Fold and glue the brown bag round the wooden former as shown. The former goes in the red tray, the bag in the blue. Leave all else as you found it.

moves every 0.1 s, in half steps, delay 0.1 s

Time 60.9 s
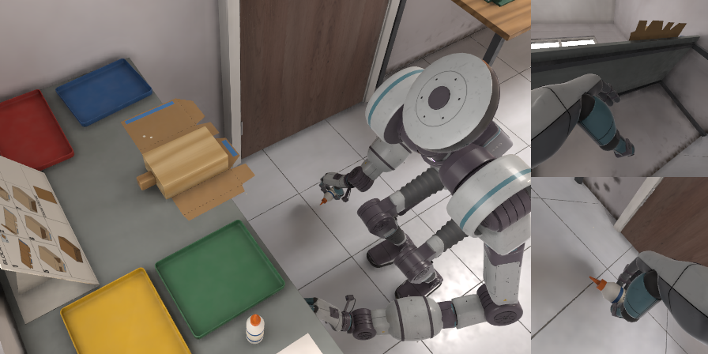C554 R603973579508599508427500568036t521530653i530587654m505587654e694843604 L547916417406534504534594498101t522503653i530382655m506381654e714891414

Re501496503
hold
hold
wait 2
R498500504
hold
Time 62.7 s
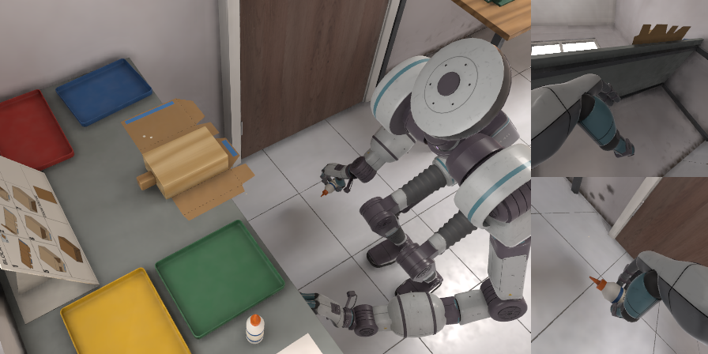C554 R602961579507600507427500569036t521530653i530587654m505587654e695834605 L546905417406533504533594498101t522503653i530382655m506381654e713882414

R500452500e505460504 L500452500e499454502
R499458497e504464502 L500458500e501454503
R498458499e503464504 L500458500e499454502
R500456500t502517496m501496500e503462504 L500456500e499454502
R500454500e505460504 L500456500e501454503
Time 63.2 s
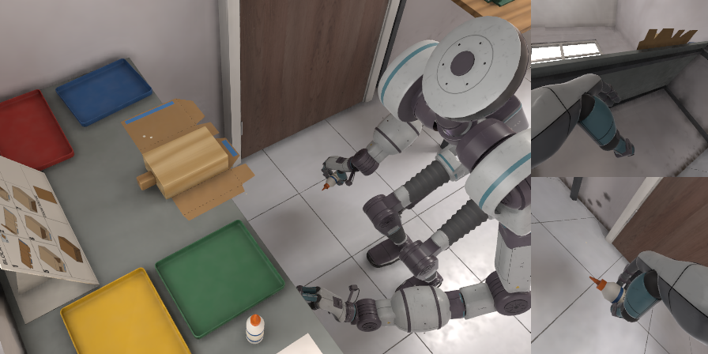C554 R602948579507600507427500569036t521530653i530587654m505587654e696824606 L546892416406533504533594498101t522503653i530382655m506381654e713869415

R500454500e505460503 L500454500e499456502
R500456500e505462503 L500458500e499456502
R500456500e505462504 L500456500e499456502
R500458500e503462504 L500458500e499456502
R500456500e503460504 L500456500e500456500
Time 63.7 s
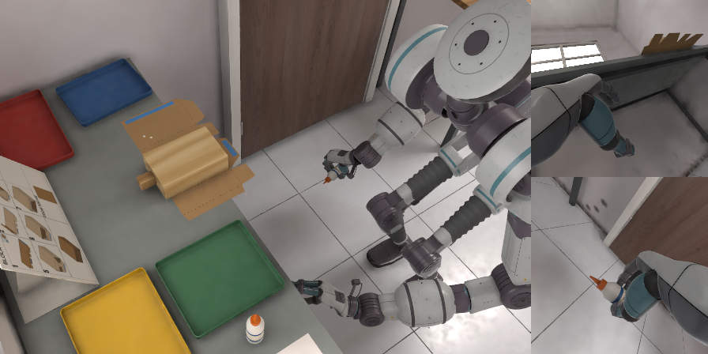C554 R602935579507600507427500569036t521530653i530587654m506588655e698813607 L546879416406533504533594498101t522503653i530382655m506381654e713856415

R500454500e505460504 L500454500e500456500
R500454500e505460504 L500454500e500458500
R500454500e505462504 L500456500e502460501
R500458500e503464504 L500458500e502462501
R500460500e504464502 L500460500e500462500
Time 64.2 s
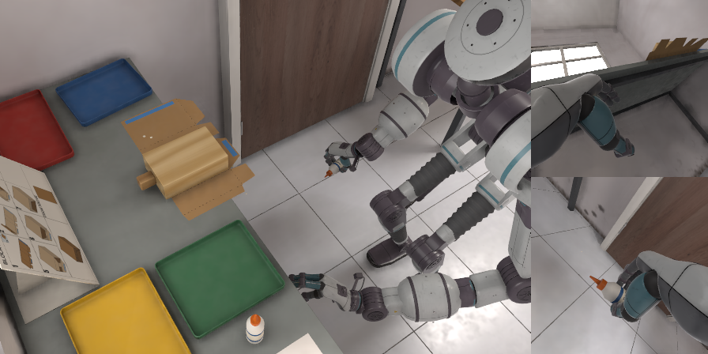C554 R602925579507600507427500569036t521530653i530587654m506588655e698805608 L546869416406534504534594498101t522503653i530382655m506381654e713847415

R500458500e504464502 L500460500e500460500
R500456500e503462504 L500458500e500460500
R500456500e503462504 L500456500e500460500
R498458499e503462504 L500458500e500460500
R500456500e504462502 L500458500e500460500
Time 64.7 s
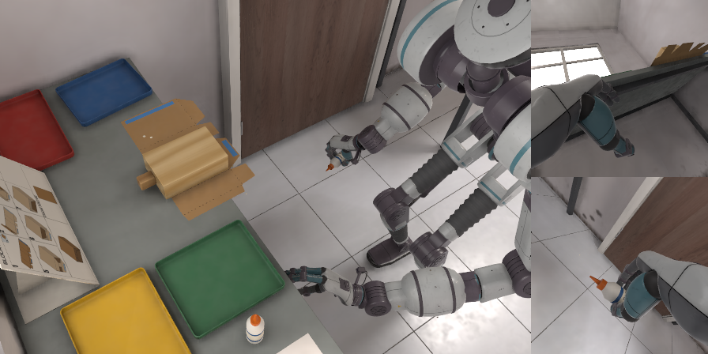C554 R602914579507599507427500569036t521530653i530587654m506588655e699795609 L546858416406534504534594498101t522503653i530382655m506381654e714837415

R500456500e503462504 L500458500e501460503
R502456501e503462504 L500458500e501460503
R500458500e503462504 L500458500e500460500
R500458500e504462502 L500458500e500458500
R500460500e502462501 L500462500e499458502
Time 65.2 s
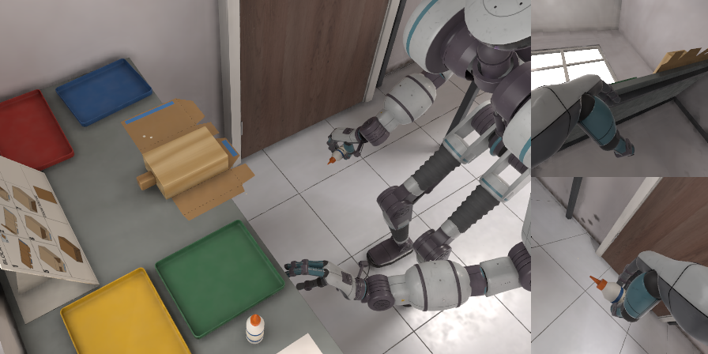C554 R602903579507600507427500569036t521530653i530587654m506588655e700785609 L546847416406534504534594498101t522503653i530382655m506381654e714826416

R502468501e500464500 L502470501e498458504
R504476502t503516496m500495498e500474500 L502480501e499468502
R504486502e502484501 L502488501501500498500e502482501
R504494502 L502498501
hold
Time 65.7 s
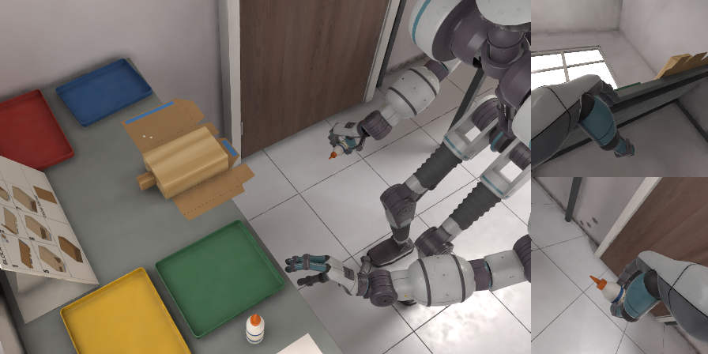C554 R603896579507599507427500569036t522530653i530587654m506587654e700778609 L547841417406534504534594499101t522503653i530382655m506381654e714818416

L500498500
hold
R500498500
hold
B500497500
B500491500
B501485500
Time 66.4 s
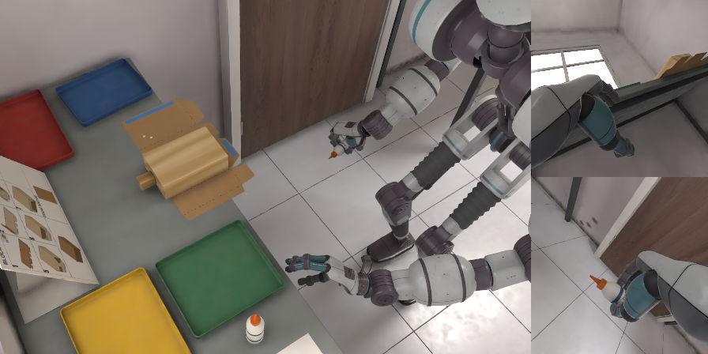C554 R603896580507599507427500569036t523530653i530587654m506587654e700778611 L546841417406534504534594499101t522503653i530382655m506381654e713818417

B501479500
B501473500
Rt501516496 B501469499
B502466499
B502464499
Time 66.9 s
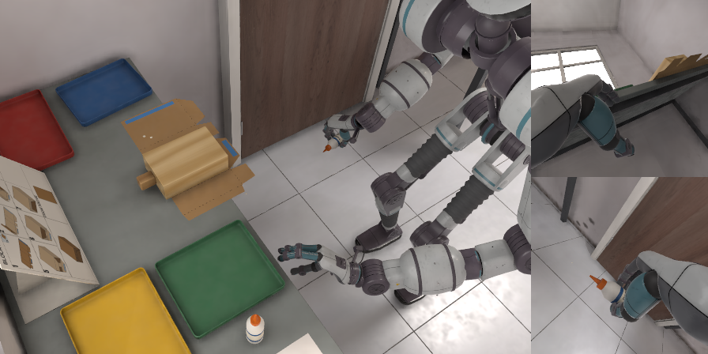C554 R597896589507599507427500569036t523530653i530587654m506587654e694778619 L541841427406534504534594499101t522503653i530382655m506381654e708818426

B502463500
B502463500
B502464500
B502466499
B501469499
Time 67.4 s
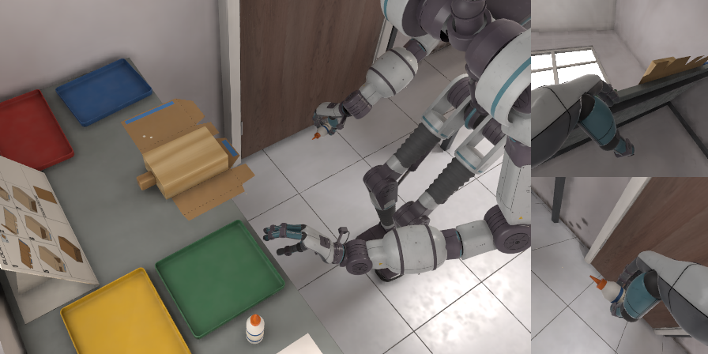C554 R586896607507599507428500569036t522530653i530587654m506587654e683778638 L529841445406534505534594498101t522503653i530382655m506381654e696818445

B501473500
B501478500
R501498498 B501484500
B500490500
hold
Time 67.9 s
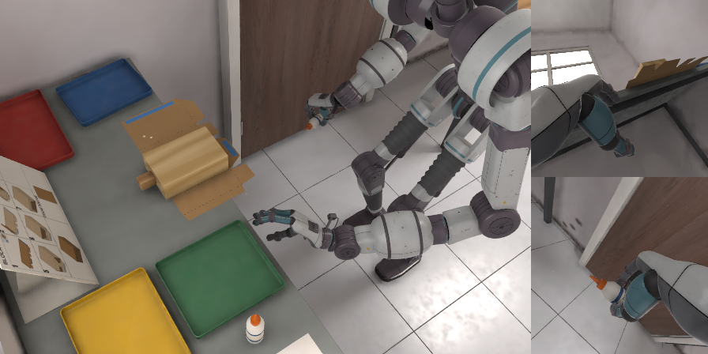C554 R580896617507599507428500569036t522530653i530587654m506587654e678778647 L523841455406534505534594498101t522503653i530382655m506381654e691818453

R501498498502500501500
hold
hold
hold
hold
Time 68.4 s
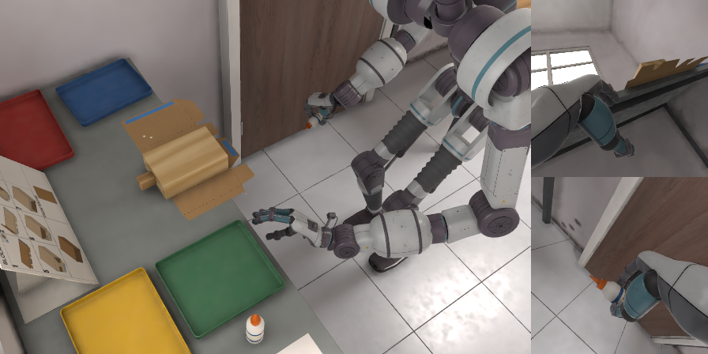C554 R580896617507599508428499569036t522530653i530587654m506587654e678778647 L523841455406534505534594498101t522503653i530382655m506381654e691818454

Rt500516496m500496499
hold
hold
R488490501514486513500
R475482501528474525500
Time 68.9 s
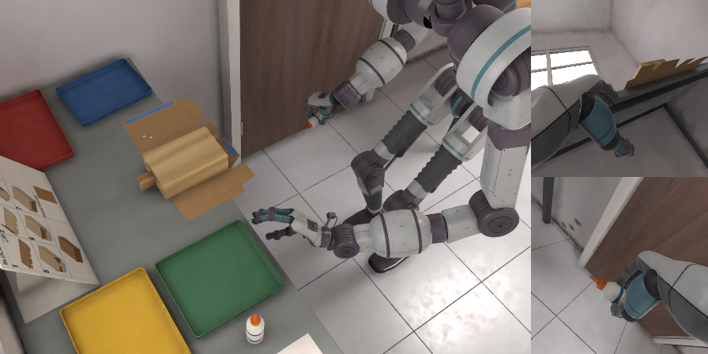C554 R580896618506599509427499568036t521530653i530587654m506588654e678778647 L523841455406534505534594498101t522503653i530382655m506381654e690818454

R458482504536468531500e500512487
R438486512538468532500e480522495
R424488518540468531500e462528499
R414484520542470527500e452532503
R407470517545472526500e445532507
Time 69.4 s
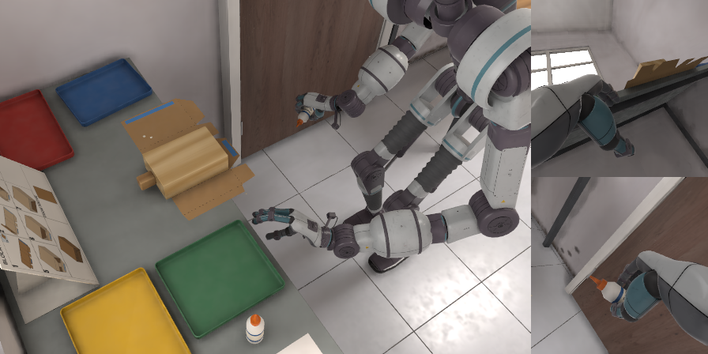C554 R567892621478591535418463543036t521530653i530587654m506588654e675782645 L523841455406534505534594498101t522503653i530382655m506381654e691818454

R408458515547474523500e443528512
R410440507546476520500
R413426495545478518500
R423414485542480514500
R432406475540484513500
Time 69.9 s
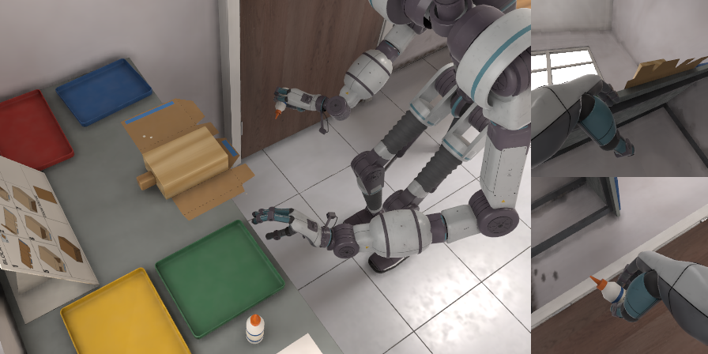C554 R540875625450561561422437500036t521530653i530587654m506588654e660788649 L523841455406534505534594498101t522503653i530382655m506381654e691818454

R441402466536486509500
R444398459534488508500e469496518
R449398455531488504500
R450400451530490503500
R451402449526490502500
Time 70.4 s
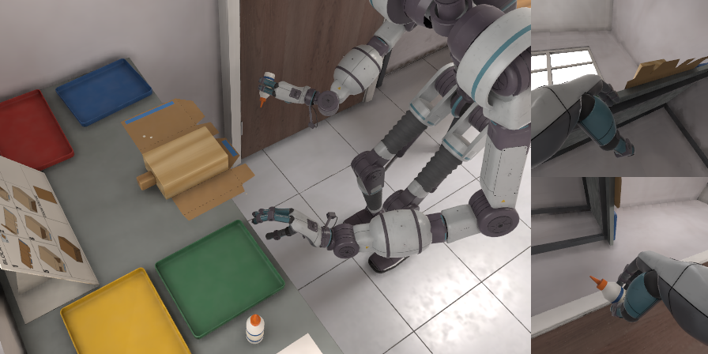C554 R525849616440538570427438472036t521530653i530587654m506587654e653788653 L523840455406534505534594498101t522503653i530382655m506381654e690817454

R453402446526490502500
R450402442524490501500e461508507
R449406440523490498500e455512505
R447408436521492497500e450518498
R445410435521492497500e446524491
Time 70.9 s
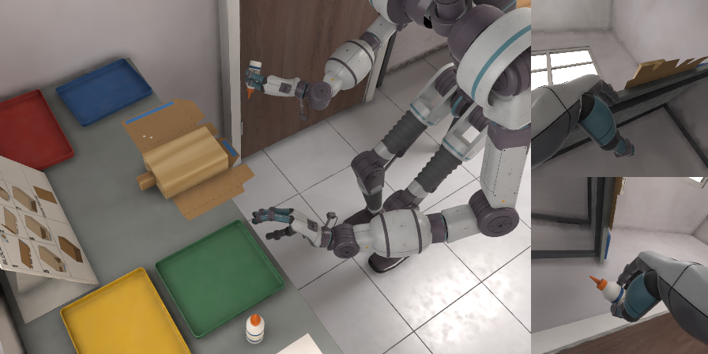C554 R513826603435524572429446455036t521531653i530587654m506587654e645790654 L523841455406534505534594498101t522503653i530382655m506381654e690818454

R440414432521492497500e437528487
R438420432521492494500e430530484
R432422429519490494500e419530478
R428426429519490494500e412530475
R423432431519490494500t502516496e401528469
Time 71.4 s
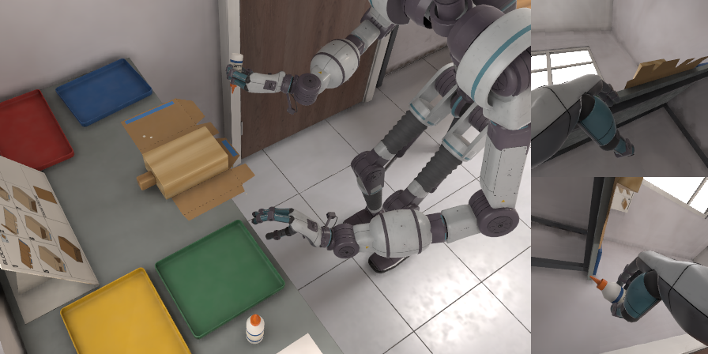C554 R497804586431514571431459441036t521531653i530587654m506587654e629797650 L523841455406534505534594498101t522503653i530382655m506381654e690818454

R419436429518490491500e394524466
R414444429516490490500e387518462
R412448430516490490500e382512460
R406456432515490487500e381506457
R404462433515490487500e380498454
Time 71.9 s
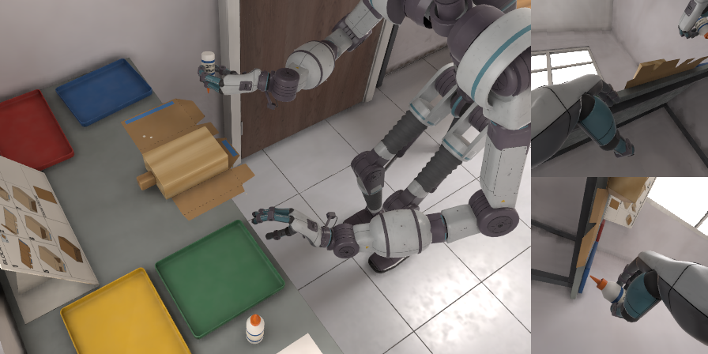C554 R473787566426508567433477429036t522531653i530587654m506587654e595804637 L523841455406534504534594498101t522503653i530382655m506381654e690818454

R398468435513490486500e382490455
R395476437514488485500e386484455
R394484439512488484500e390478457
R392490443512488484500
R392498447513488482500
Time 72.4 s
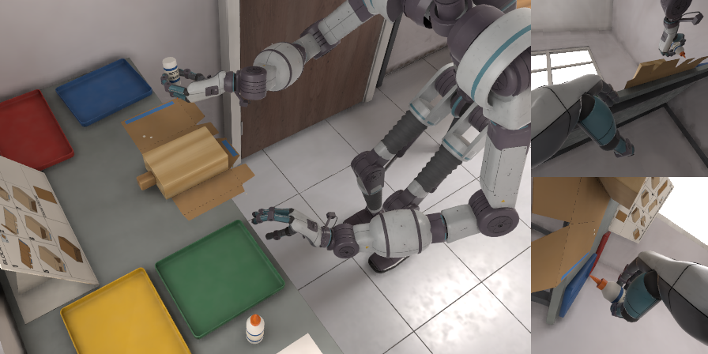C554 R447780549422508562437495422036t522531653i530587654m506587654e565800625 L523841455406534504534594498101t522503653i530382655m506381654e691818454

R393502450511486481500
R396510453510486480500
R398516459509486478500
R400524464510484476500
R407528468511482474500
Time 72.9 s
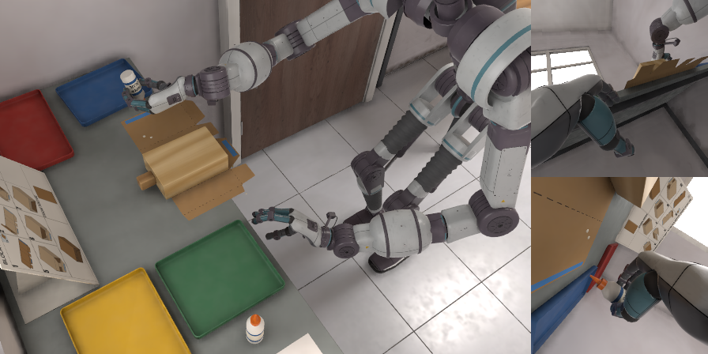C554 R422781538418514556445512417036t522531653i530587654m506587654e547793616 L523841455406534504534594498101t522503653i530382655m506381654e690818454

R421534475509480469500
R439536483508480466500
R465524494505486476500
hold
hold
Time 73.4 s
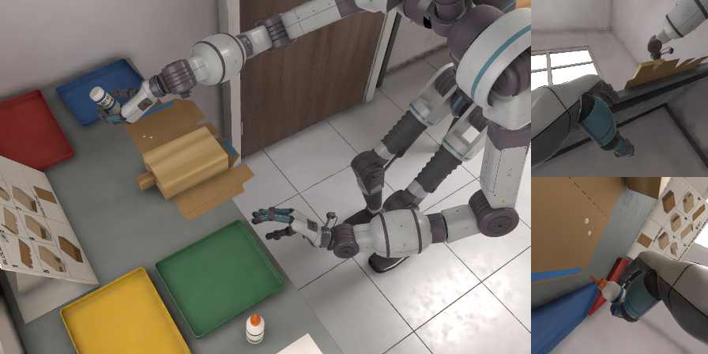C554 R403789532416529546463531412036t522531653i530587654m506588654e532781612 L523841455406534505534594498101t522503653i530382655m506381654e690818454

hold
hold
hold
R500502500
R500502500
hold
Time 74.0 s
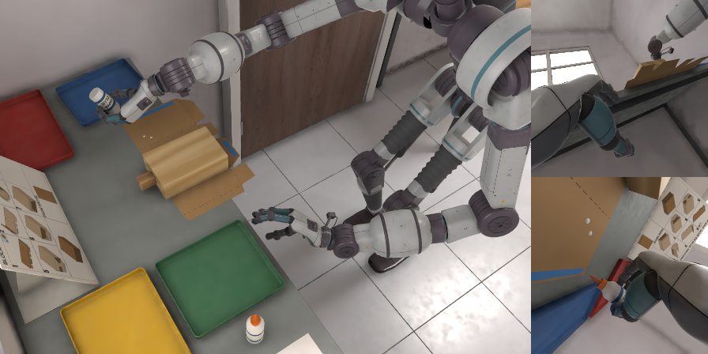C554 R403789532416530545464530412036t522531653i530587654m506587654e532781612 L523841455406534505534594498101t522503653i530382655m506381654e690818454

hold
hold
R497520505
R496538509
R496538507
R500520504500498500500
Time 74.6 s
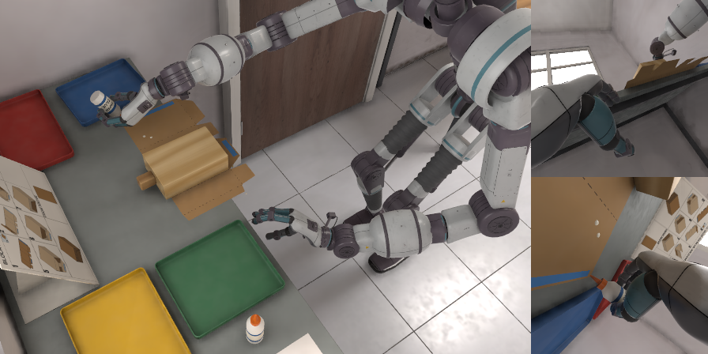C554 R403795533416530545463530412036t522531653i530587654m506587654e533782612 L523841455406534505534594498101t522503653i530382655m506381654e690818454

R515508510
R529504519
R535502524
R534500526
R534500526
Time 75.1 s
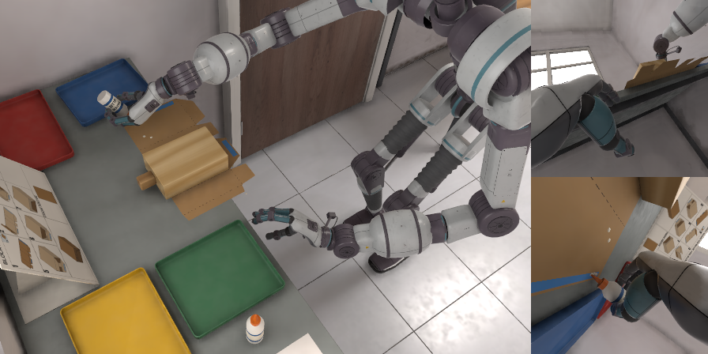C554 R408796537416531544464530412036t521531653i530587654m506588654e536783617 L523841455406534505534594498101t522503653i530382655m506381654e690818454

R535500524
R537500525
R534500526
R534500526500502500500
R534502526
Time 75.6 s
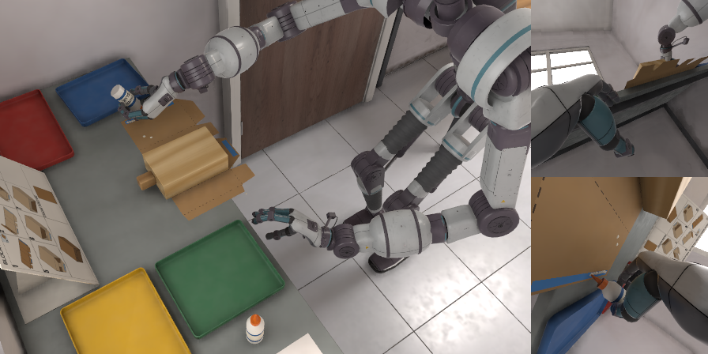C554 R418796543416531544465530412036t521531653i530587654m506588654e542783627 L523841455406534505534594498101t522503653i530382655m506381654e690818454

R535500524e519490538
R535500524e519490538
R534498526
R535500524
R535500524
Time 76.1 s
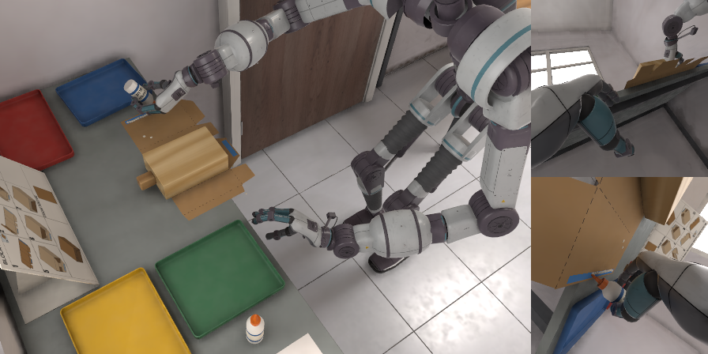C554 R427796550416531545464530412036t521531653i530587654m506588654e547781636 L523841455406534505534594498101t522503653i530382655m506381654e690818454

R535500524
R534500526
R533498523
R528484516
R522468504499502502500
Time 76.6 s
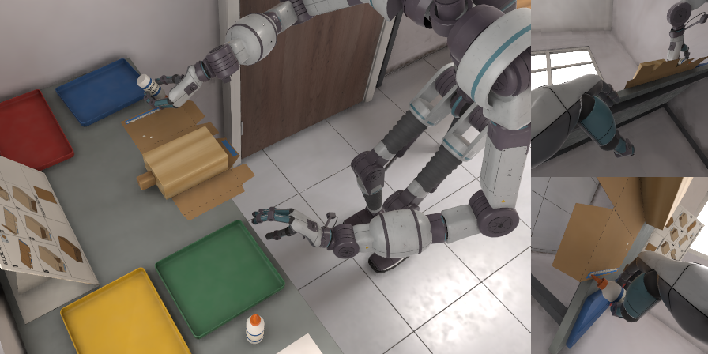C554 R437795556416531545464530412036t522531653i530587654m506587654e554778646 L523841455406534505534594498101t522503653i530382655m506381654e690818454

R533462487497506516500
R551468469496512531500
R577472451494512539500
R596472440493510541500
R607478437494504539500
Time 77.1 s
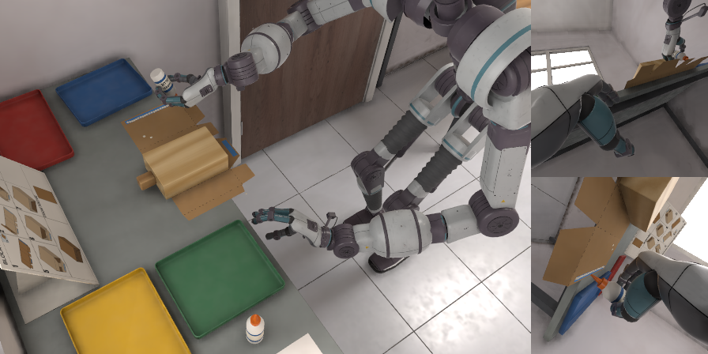C554 R449787549414515549453518413036t522531653i530587654m506587654e561787642 L523841455406534505534594498101t522503653i530382655m506381654e690818454

R607484437497500538500e577566457
R608492439497498538500e578554469
R610500438496492540500e580546477
R610512438496486540500e580534490
R609522442495482542500e571522501
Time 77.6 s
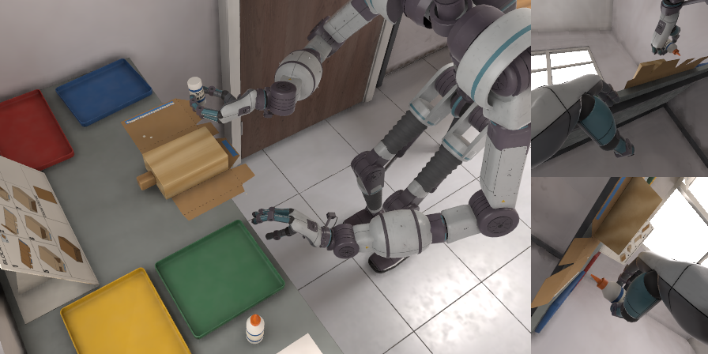C554 R478783532412486546454496411036t522531653i530587654m506587654e585805632 L523841455406534505534594498101t522503653i530382655m506381654e690818454

R600532446494478539500e552508512
R586542451493476537500e527498518
R564540460493474532500
R544534470494476526500
R521522484497484516500
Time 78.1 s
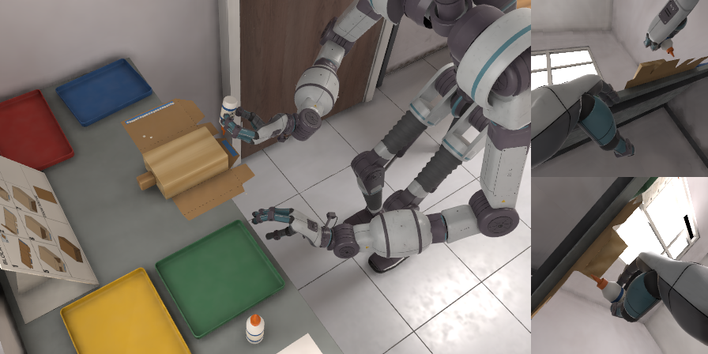C554 R498791520412463530476479405036t522531653i530587654m506587654e591804636 L523841455406534505534594498101t522503653i530382655m506381654e690818454

R508508493
hold
hold
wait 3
R500498500
hold
